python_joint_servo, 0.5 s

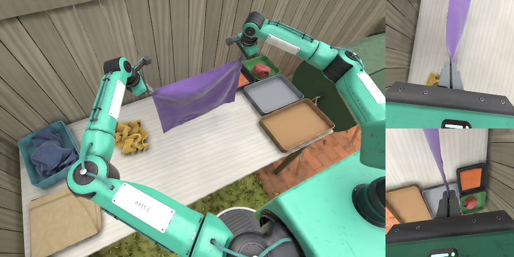R joints 86 30 -76 70 71 -96 -51, 762 -233 398, 17 -10 -98, 99 0 17, 2. L joints 88 40 -84 69 108 -73 -67, 762 240 397, 16 -47 -87, -98 0 -18, 2. Torso joints 804. Base. Camera 137 357 1067, 47 -25 -85, -44 -90 2
right.servo_j([1.495, 0.515, -1.320, 1.230, 1.241, -1.679, -0.897])
right.gripper.move(0.002)
left.servo_j([1.537, 0.704, -1.460, 1.199, 1.877, -1.269, -1.168])
left.gripper.move(0.002)
torso.move(0.804)
base.move(0.000, 0.000, 0.000)

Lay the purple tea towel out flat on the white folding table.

right.servo_j([1.449, 0.562, -1.325, 1.332, 1.206, -1.638, -0.841])
left.servo_j([1.507, 0.762, -1.460, 1.300, 1.845, -1.208, -1.145])
left.gripper.move(0.000)
